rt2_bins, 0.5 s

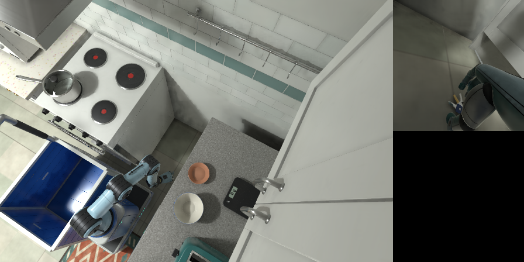R 377 459 49, 1 0 -100, 54 84 0, 41, tips 18 14 144, 18 94 140, 8 52 89, -12 48 78, -26 47 70. Camera 725 363 2174, -15 27 -95, 87 49 0

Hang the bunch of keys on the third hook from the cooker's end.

0 128 128 128 128 128 128 214 131 139 121 130 119 124 128 128 128 128 128 128 128 128 128
